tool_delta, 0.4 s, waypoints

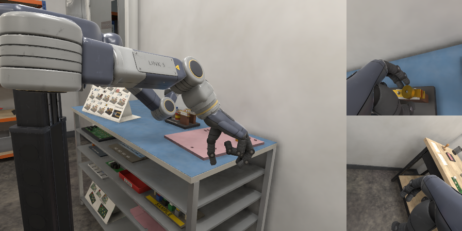R 143 253 553, 1 100 0, 100 -1 -3, 49, tips 15 14 125, 24 79 126, 6 78 125, -10 40 66, -21 40 60. L 134 316 1418, 1 100 0, -37 0 -93, 34, tips 15 -22 124, 24 -71 125, 6 -71 125, -9 -40 63, -21 -39 56. Base. Camera 428, 1 25 97, 100 -4 0

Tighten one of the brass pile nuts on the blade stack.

R500500500500500500501t500500500m500499500r500500500l499500499 L502498499502498466501t500500501i500500500m500500500r500500502l500500503 B500500500
